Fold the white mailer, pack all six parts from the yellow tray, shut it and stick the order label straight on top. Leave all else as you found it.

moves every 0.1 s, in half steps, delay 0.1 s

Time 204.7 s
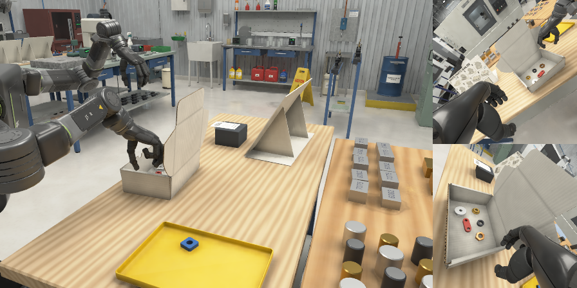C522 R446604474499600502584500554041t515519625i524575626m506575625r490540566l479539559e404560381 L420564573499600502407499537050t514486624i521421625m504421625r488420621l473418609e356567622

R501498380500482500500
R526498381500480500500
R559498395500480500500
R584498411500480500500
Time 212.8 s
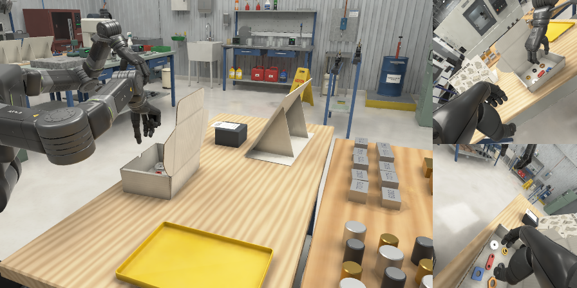C522 R438591512497600501528500596050t515514625i524579626m506580625r490540566l479540559e428554413 L420564573499600502407498537050t514486624i521421625m504421625r488420621l473418609e356567622

R496436559501542498500
R498438563501542498500
R497438564500542500500e514442580
R496438562500542500500e506436584
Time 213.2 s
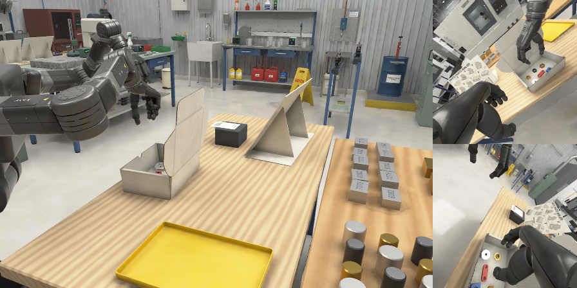C522 R438580525498600502553500585050t515514625i524579626m506580625r490540566l479540559e431545427 L420564573499600502407498537050t514486624i521421625m504421625r488420621l473418609e356567622

R496438562500542500500
R496452547501532498500
R498472525501518498500
hold
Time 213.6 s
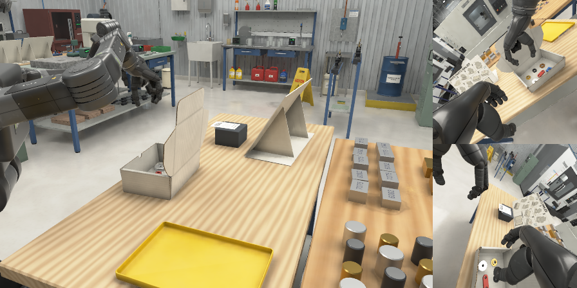C522 R438569538498600502572500569050t515514625i524579626m506580625r490540566l479540559e431535440 L420564573499600502407499537050t514486624i521421625m504421625r488420621l473418609e356567622

R500498496
hold
hold
hold
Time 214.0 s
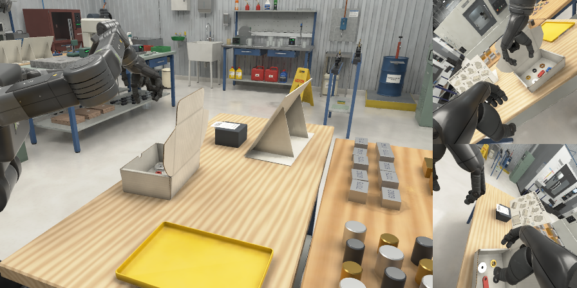C522 R438569538498600502573500568050t515514625i524579626m506580625r490540566l479540559e431535440 L420564573499600502407499537050t514486624i521421625m504421625r488420621l473418609e356567622

R498498496
R499500494
hold
hold
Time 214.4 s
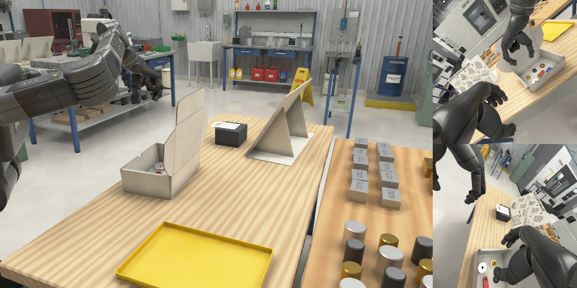C522 R438569537498600502573500568050t515514625i524579626m506580625r490540566l479540559e431536440 L420564573499600502407499537050t514486624i521421625m504421625r488420621l473418609e356567622

hold
B500500499
B500504493
B501511481
B501520466
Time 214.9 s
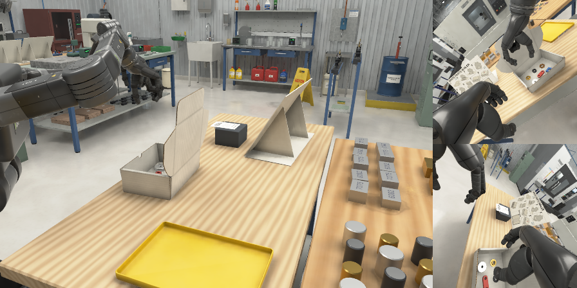C522 R439569536498600502574500567050t515514625i524579626m506580625r490540566l479540559e430536439 L421564572499600502408498538050t514486624i521421625m504421625r488420621l473418609e356567622

R497498505 B502527453
B502534441
B503539433
B504543426
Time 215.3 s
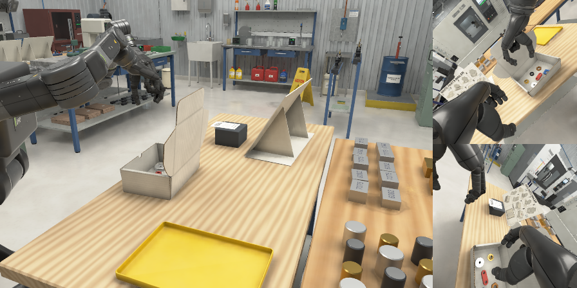C522 R441569531499600503584500554050t515514625i524579626m506580625r490540566l479540559e416536437 L430564570500600502416499553050t514486624i521421625m504421625r488420621l473418609e375567630

B505545423
B505544423
B504544423
B504540428
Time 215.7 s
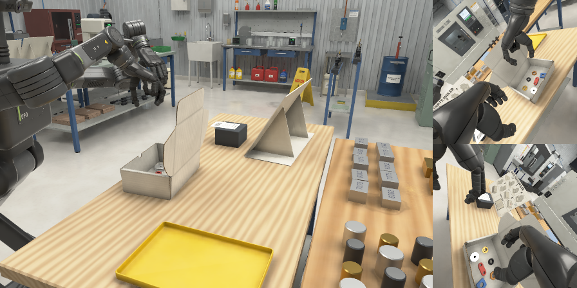C522 R443569524499600503594500534050t515514625i524579626m506580625r490540566l479540559e397536437 L441564564500600502430499571050t514486624i521421625m504421625r488420621l473418609e401567634

B503535438
B503531447
B502524458
B501516473
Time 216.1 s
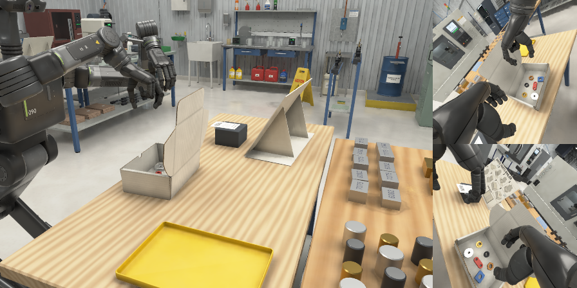C522 R443569519500600503598500518050t515514625i524579626m506580625r490540566l479540559e384536440 L448564558500600502442499581050t514486624i521421625m504421625r488420621l473418609e420567634

B500507487
hold
hold
hold
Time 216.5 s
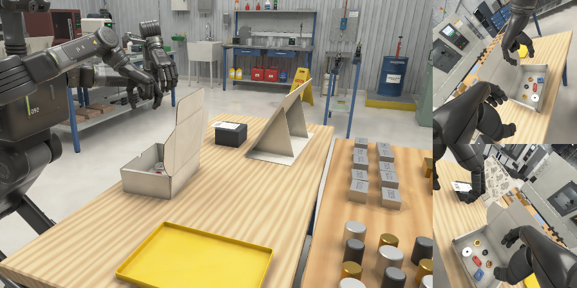C522 R443569517500600503599500516050t515514625i524579626m506580625r490540566l479540559e382536440 L448563557501600502444498583050t514486624i521421625m504421625r488420621l473418609e422567633

hold
hold
hold
hold
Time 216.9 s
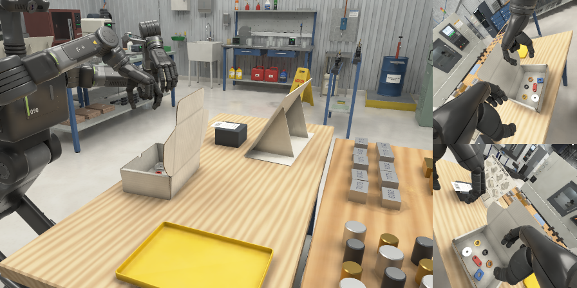C522 R443569518500600503599500516050t515514625i524579626m506580625r490540566l479540559e383536440 L448564557500600502444499583050t514486624i521421625m504421625r488420621l473418609e422567634

hold
Ri500501500
Rt500495501i500506501m500503501r500500503l500499501
Rt500486501i499515501m499511501r499500520l502496509
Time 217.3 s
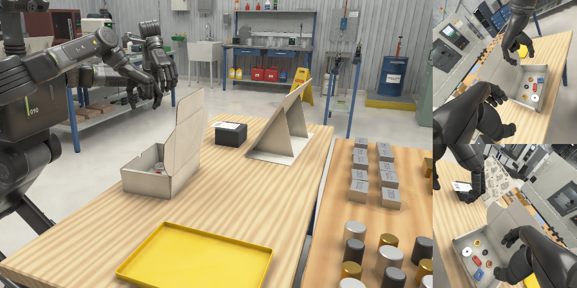C522 R443569517500600503599500516052t515513625i524581626m506580625r490540567l479539559e383536440 L448564557500600502444499583050t514486624i521421625m504421625r488420621l473418609e422567634

Rt500479499i498522499m498520501r497520547l500505534
Rt500480497i498519497m498522499r497555551l495535547
Rt500487498m499515499r498560533l492565532
Rt500493499r500545507l494552510
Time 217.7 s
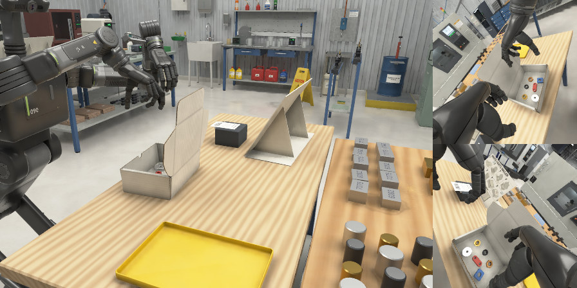C522 R443569517500600503599500516096t515492624i522603625m504602626r487575621l477557605e383536440 L448564557500600502444499583050t514486624i521421625m504421625r488420621l473418609e422567634

Rl498528495
Rr500508498l500510496
hold
Rr500502500l499503498
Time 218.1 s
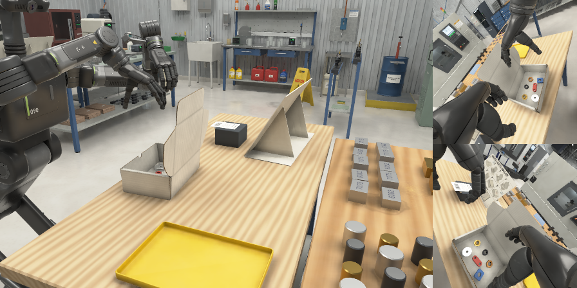C522 R443569517500600503599500516096t515488623i521606624m504606626r487606622l473602603e383536440 L448564557500600502444499583050t514486624i521421625m504421625r488420621l473418609e422567634

Rl499502499
hold
hold
hold
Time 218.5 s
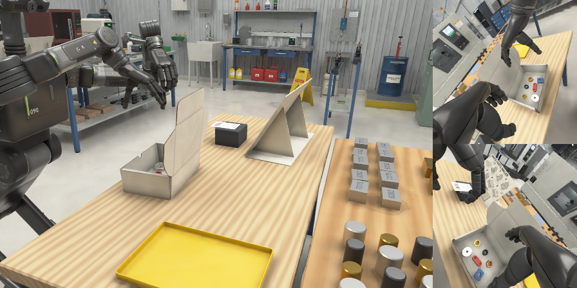C522 R443569517500600503599500516096t515488623i521606624m504606626r487607622l472604602e383536440 L448564557500600502444499583050t514486624i521421625m504421625r488420621l473418609e422567634

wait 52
R509456496499508497500t500508502i500493502m500498500r500497500l500498501
R525416494500516493500t500513502i500487502m500492500r500492500l501494503
R539394491499522490500t500516501i500485501m500489500r500489500l501492504
R551404487499522490500t500511500i500489500m500489500r500489500
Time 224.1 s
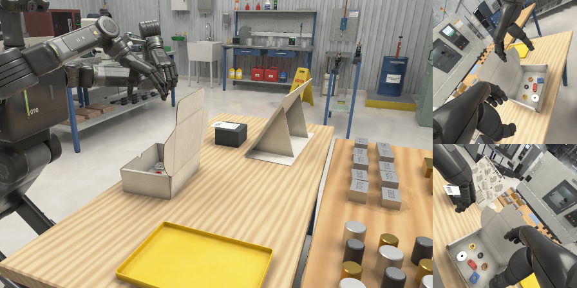C522 R448557517504600502600496507080t515500625i521593626m504598626r488599622l472599605e383530445 L448564557501600502444499583050t514486624i521421625m504421625r488420621l473418609e422567634

R569432480499524490500t500509500i500491500m500489500r500489500l500494503e511466542
R588460473501524491500t500511500i500489500m500488500r500489500l500492503e518478547
R600488469499522490500t500513500i500490500m500488500r500489500l500491502
R603502468499520490500t500511500i500490500m500488500r500488500l500490501
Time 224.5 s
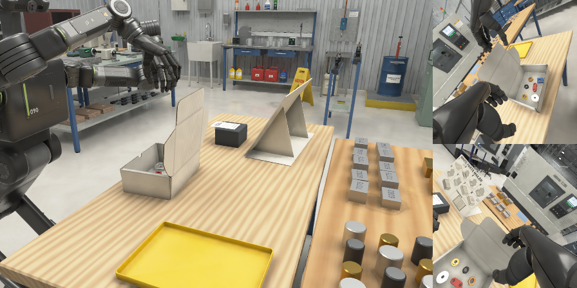C522 R466547512509600501599491492053t515514625i521580626m504583626r488585622l473588609e386525454 L448564557501600502444499583050t514486624i521421625m504421625r488420621l473418609e422567634

R592526471498520492500t500509500m500488500r500488500l500488500
R574546476500516493500t500507500i500494500m500493500r500489500l500488500
R545562486499510494500t500502500i500495500m499494500r500495500l500495500
R517560492i500498500m499499500r500497500l500495500
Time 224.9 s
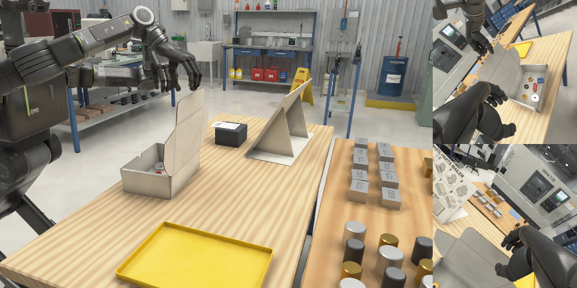C522 R482555508513599500597487481034t515523625i521571626m504572626r488571622l473575609e392530460 L448564557500600502444499583050t514486624i521421625m504421625r488420621l473418609e422567634

R499540497t501505499i500495499m500497499
Rt500502500i500499500m500498500l500498500
Rt500501500l500499500
Rt500501500i500497500m500498500r500497500l500497500
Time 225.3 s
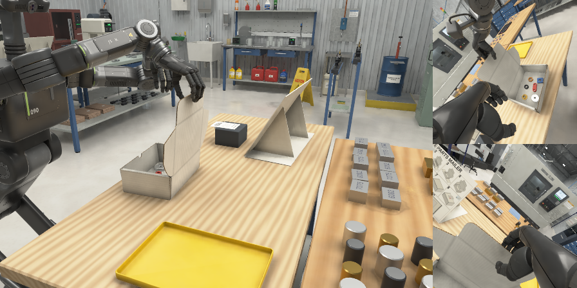C522 R482560508514599499597486481029t515525625i521569626m504569625r488570622l472572609e392533459 L448564557501600502444499583050t514486624i521421625m504421625r488420621l473418609e422567634

Rt500505500i500494500m500495500r500494500l500495500
Ri500494500m500495500l500495500
Rt500505500i500494500m500495500r500494500l500495500
R497498498t500505500i500494500m500495500r500494500l500495500
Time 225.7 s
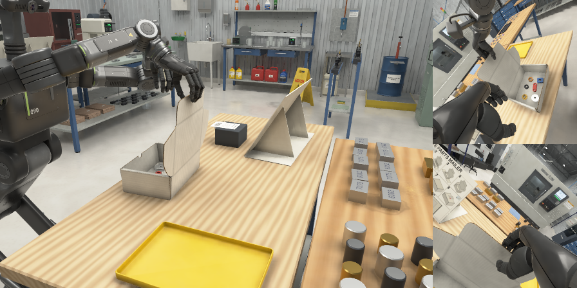C522 R483561508514599499597486481019t515530625i521562626m504564625r488564622l472567609e392533459 L448564557500600502444499583050t514486624i521421625m504421625r488420621l473418609e422567634

Rt500504500i500494500m500495500r500494500l500495500
Rt500505500i500493500m500495500r500494500l500495500
Rt500505500i500493500m500494500r500494500l500495500
Rt500505500i500493499m500494500r500494500l500494500
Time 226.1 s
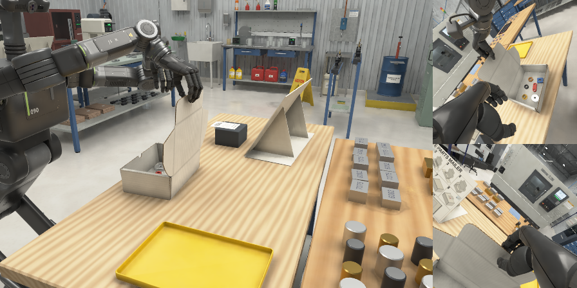C522 R482561508514599499597486481006t515535625i521555626m504558626r488556622l472560609e392533459 L448564557500600502444499583050t514486624i521421625m504421625r488420621l473418609e422567634

Rt500505500m500494500r500495500l500494500
R494498498499500497500t500501499m500499499r500496500l501494500
R476498504496500483500t500508497i499494498m500499499r500495499l501493500e486490474
R458500511494500472500t501515494i498490496m500498498e477492457
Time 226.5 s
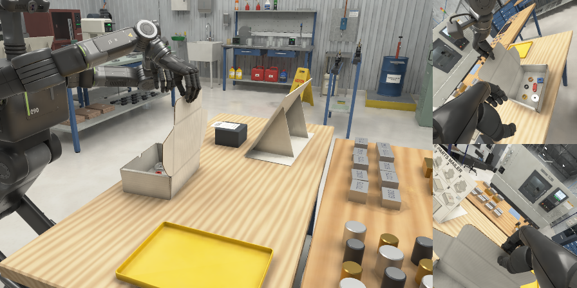C522 R482561508517598498597483481001t515537624i522552626m504553625r487551622l472552610e391532457 L448564557500600502444499583050t514486624i521421625m504421625r488420621l473418609e422567634

R449502513494500468500t502520492i498488495m500496498e477496454
R458504511494500472500t502520492r501497498l501498499
R466504509496500476500i500488495r501496498l501498499
R468508510495500478500
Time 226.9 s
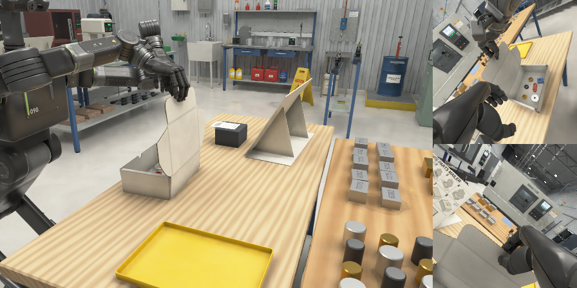C522 R475561510535594495592465483000t515538624i520551626m504552624r487550622l472551610e388532450 L448563557501600502444499583050t514486624i521421625m504421625r488420621l473418609e422567634

R460514510494502472500r501497499
R456520513491502466500
R456526513491500461500
R463532510491500461500e503522492
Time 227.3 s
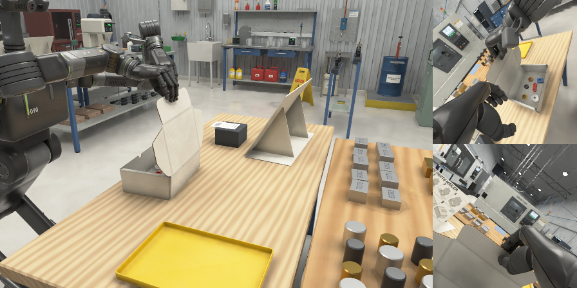C522 R468562512556582489581443485000t516539624i523551626m504552624r488550622l472551610e386534446 L448564557501600502444499583050t514486624i521421625m504421625r488420621l473418609e422567634

R469538509491500461500e507522500
R473546509490502463500
R480552506492502464500
R489554502493500467500
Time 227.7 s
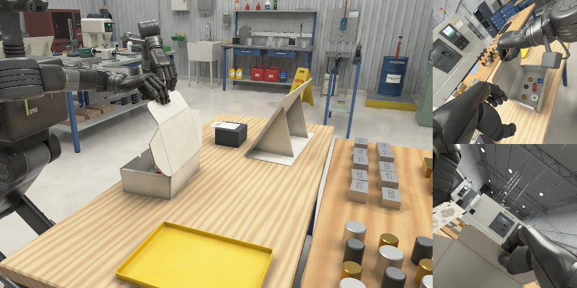C522 R462566514576563485562422489000t516540623i523552626m504552624r488551622l472551610e387538446 L447563557501600502444499583050t514486624i521421625m504421625r488420621l473418609e422567634

R497552501492500471500
R498548499493500474500
R498544499494502480500e518532521
R500542500495502485500
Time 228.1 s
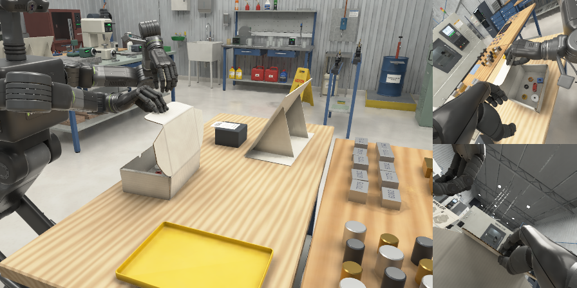C522 R461573514587546483546411493000t516538624i523552626m503553624r488551622l473549609e391546449 L448564557501600502444499583050t514486624i521421625m504421625r488420621l473418609e422567633

R504542498496500491500
R508544495499500494500
R513544494500500500500i497487495r500496498
R516544494t501516494i498489496m501496498r500496498
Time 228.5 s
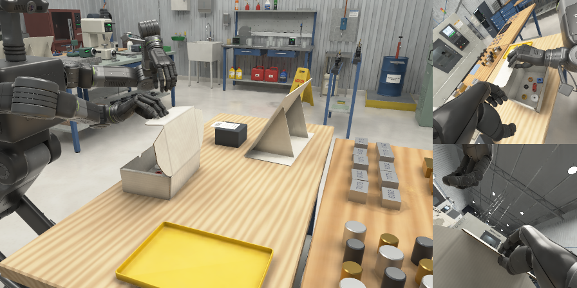C522 R462577514591538481537407495004t515536624i523554627m503556625r487554623l473549609e392550451 L447563557501600502444499583050t514486624i521421625m504421625r488420621l473418609e422567633

R516526494504500519500t501506498i499496498m500497499r500497499
R509504496509500531500t500501499i500498499m500497499r501498499l500501500e489480484
R501482498512500541500t500502499i500499499m500498499r501498499l500502500e485460483
R496468500513500544500t500503499i500499499m500498499r501499499l500503500
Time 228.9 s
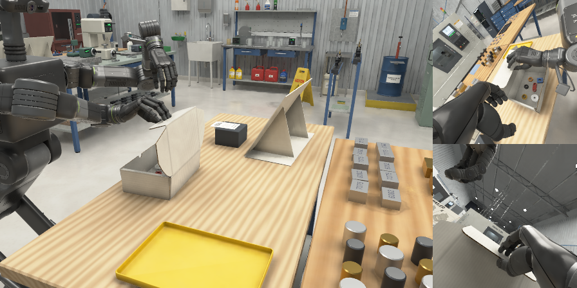C522 R463577514585550482549413492012t515531625i523557627m503559625r487556623l473550609e391547449 L448563557501600502444499583050t514486624i521421625m504421625r488420621l473418609e422567634

R496454500512500545500t500503499i500500499m500500499r501500499l500503500
R496442500510500544500t500499499i500506499m500503499r500504500l500506500 L502498501499498502500t501497500i500502500m500502500r500502500l500503500
R489430502511498542500t500491499i501516500m501510500r500514499l499516500e475440487 L521508508491490506500t501494499m500501500
R478430498513498539500t500492500i500515499l499513500e474446486 L543520518481480512500t500498500m500502500l500502500
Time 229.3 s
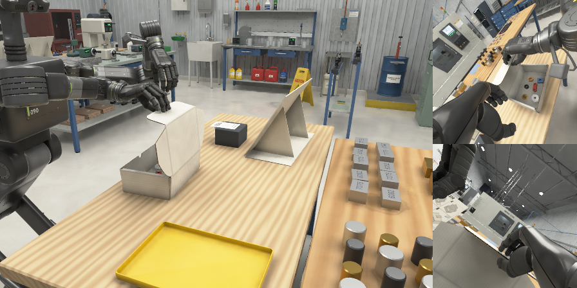C522 R461569514566574487573432487018t515530624i523564626m503563624r488561623l473558609e387538446 L450564557499600500442499581046t515483624i521422625m504422625r488421621l473420609e422568634

R460454465521496530500t500495500i498507499r500508499l500508500e454474449 L558528525476474516500t500495500i500502500m500501500r500501500
R446488425530496519500i497498499l500506500e428512407 L561530527476472516500t500501500i500501500
R437508394536496514500i498496500l500505500e401536380 L560528521476472516500t500501500
R438512385539496513500e384544384 L559526519476472516500
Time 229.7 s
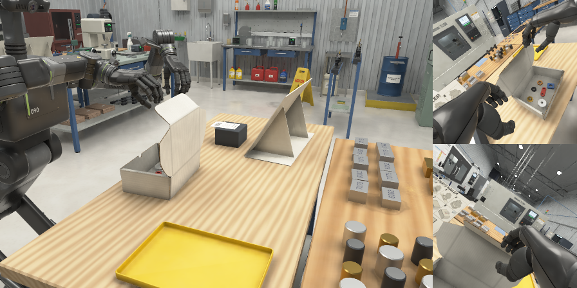C522 R452564504554584503583448478029t515525624i521569625m504568625r488569622l473569609e374537430 L462569562490598482428505569044t515482624i521424625m504423625r488422621l473421609e418574639

R447516389539496513500e377550399 L559528523476474516500
R463520394539496513500e377550417 L559526526476474516500
R480530393538496515500e381548434 L558524520476472516500
R499532393539496513500e393544451 L557516508474472514500
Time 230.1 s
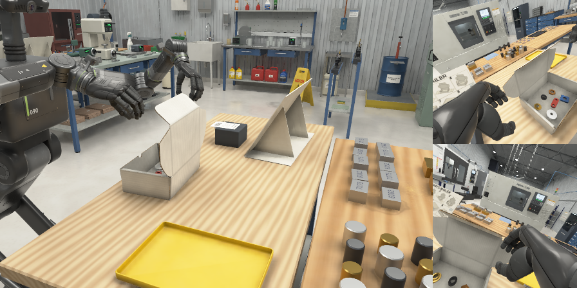C522 R444567483545585527588463469029t515525624i521568625m504568625r488569622l473571609e350546413 L474574565484592464416506554044t515483624i521424625m504423625r488422621l473421609e415579640

R517540390539496513500e419538470 L553512495476472516500
R533540395539494513500t500497500i500503500m500504500r500503500l500504500 L550504484475472517500
R548528412539494513500t500492500i500508500m500508500r500508500l500508500 L546492472476472516500
R559516433539496513500 L544492464476472516500
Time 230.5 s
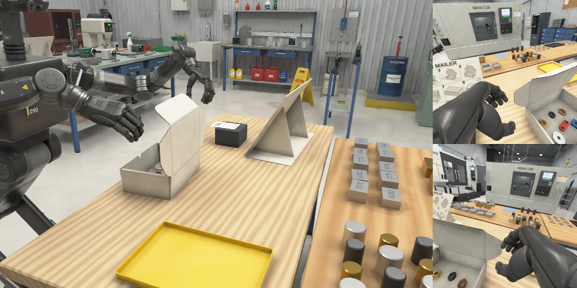C522 R449573464536579550592481465035t515522624i521572625m504572625r488573622l473575609e339553409 L485575562482582446407504536044t515483624i521424625m504423625r488422621l473421609e417581637

R571492467536496511500 L539484456474474514500
R571480488531498510500 L537482457476474516500
R547482504520498506500l500501500 L521488471485482509500
R518490505510500504500 L507494488
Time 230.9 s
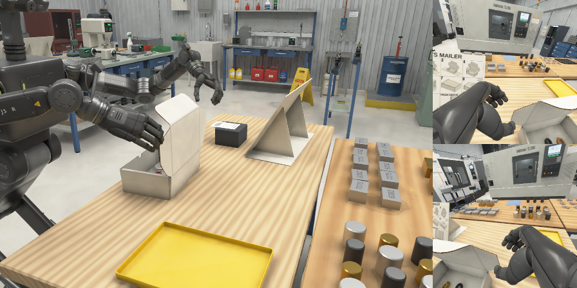C522 R462570460529569567593495464044t515517624i521576625m504576625r488577622l473579609e349554412 L493571553485572432402499521044t515483624i521424625m504423625r488422621l473421609e420582630

hold
R494496501
hold
hold
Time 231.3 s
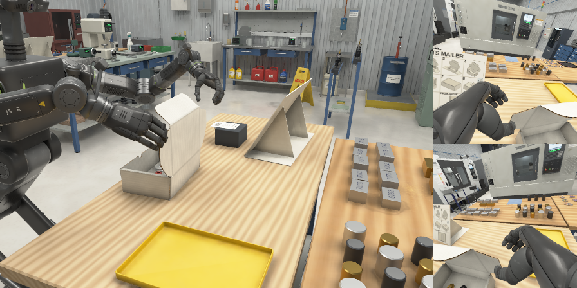C522 R462570460529568567593495464044t515517624i521576625m504576625r488577622l473579609e349554412 L492571553486571431402499520044t515483624i521424625m504423625r488422621l473421609e420583630

R500500500
R500500500
R500500500 L497498501
hold
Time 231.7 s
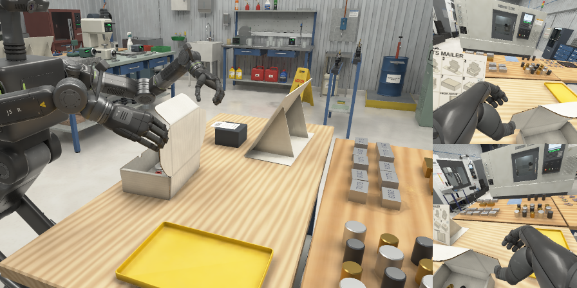C522 R463570460529568567593495464044t515517624i521576625m504576625r488577622l473579609e350554412 L493571553485571432402499520044t515483624i521424625m504423625r488422621l473421609e420583630

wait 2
R506518520 L495512485
R516540538e527504510 L493528470499500502500
R523556553501500503500 L492538457
R524550548501504503500t500503500i500497500m500498500r500497500l500497500 L493536458499502502500
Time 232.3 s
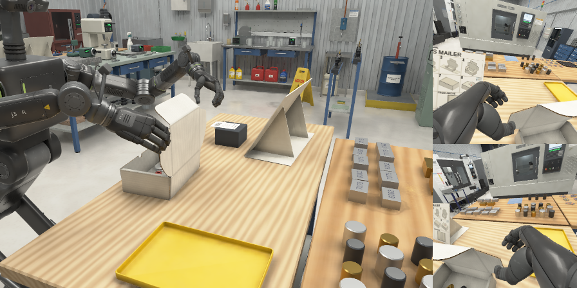C522 R465576464529568567593496464044t515517624i521576625m504576625r488577622l473579609e353555413 L492575549485571431402499520044t515483624i521424625m504423625r488422621l473421609e420586628

R512532534503516499500t500505500i500495500m500496500r500494500l500494500 L491534459502502501500
R498514515503528495500i500495500m500496500 L489534462502498501500t500498500i500502500m500502500r500502500l500503500
R490500505504534493500t500504500i500495500m500496500r500494500l500495500 L487522475498486499500t500495500i500504500m500504500r500504500l500505500
R491498504504536493500t500503500i500495500m500496500r500494500l500495500 L489508491494474498500i500504500m500504500r500504500l500505500
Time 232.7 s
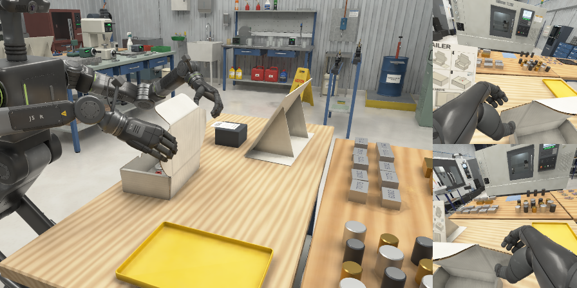C522 R468582469535567565589496456037t515521624i521572625m504573625r488572622l473574609e355556414 L491582542484571432402497520044t515482624i521424625m504424625r488423621l473421609e420588625

R495500504506536494500t500503500i500495500m500496500r500494500l500495500 L492500502492466497500t500496500i500504500m500504500r500504500l500505500
R497498505506536494500t500504500i500495500m500496500r500494500l500495500 L492498502492464497500t500497500i500504500m500504500r500504500l500505500
R493498507503538495500i500495500m500496500r500494500l500495500e515508507 L493500500492464497500t500497500i500504500m500504500r500504500l500505500
R487498509501540498500t500504500i500495500m500496500r500494500l500495500 L491500499492464497500t500496500i500504500m500504500r500504500l500505500
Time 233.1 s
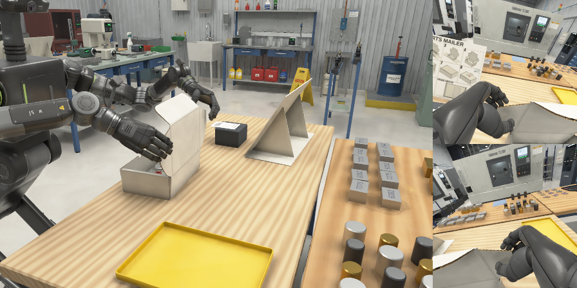C522 R468581469552564557576495435027t515524624i521566625m504568625r488565622l473568609e355558414 L490583541499569427400499500033t515477624i521429625m504429625r488428621l473428609e417592628

R483498513500542500500t499504500i500495500m500496500r500494500l500495500 L488500500494462498500t500496500i500504500m500504500r500504500l500505500
R480496516497542501500t499504500i500495500m500496500r500499499l500495500 L483498501497460501500t500496500i500504500m500504500r500504500l500505500
R478496519496542502500t500504500i500494500m500496500l500495500 L478498501500460500500t500496500i500504500m500504500r500504500l500505500e502510482
R478496519496540502500t500499500i500494500m500496500l500495500 L476496501503460499500t500496500i500504500m500504500r500499500l500505500
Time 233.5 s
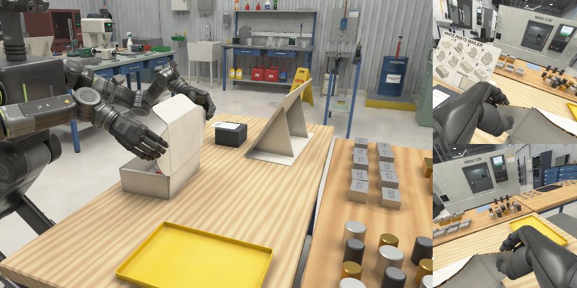C522 R467581469567563540555494417017t515529624i521560626m504563625r488560622l473562609e360559417 L490583541519566427403500475024t515473624i521434625m504434625r488433621l473435609e415597626

R482496517497534505500t501499500i500494500m500496500l500495500 L478496501503466499500t500496500i500504500m500504500l500505500
R488498516497528505500i500494500m500496500l500495500 L482496498503474499500t500496500i500504500m500504500l500505500
R491498514497524505500m500496500r500498499l500496500 L485496498503478502500t500501500i500504500m500504500l500505500
R491498514497522505500m500495500e539488532 L483498497503480502500i500504500m500504500l500505500
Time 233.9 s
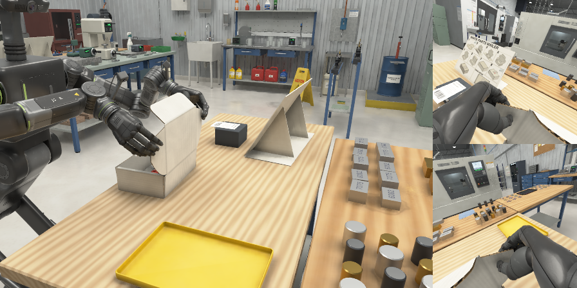C522 R464581471573565520533493406012t514528624i521552626m504557625r487564622l473555609e370558424 L487583541537567435413501452013t515468624i521440625m504440625r488430622l473442609e417598621

R490498515496522507500m500495500 L482498495504480500500i500505500m500505500r500501500l500505500
R492496516496522507500m500495500 L482498495504480500500i500505500m500502500
R492498516495522508500t502508499i500494498m500500499l500496500 L484496495506478502500i500505500m500499500
R496498514496520507500t503518495i499490496m500499498r500496499 L484496495505478503500t501499500i500504500m500501499r500501500
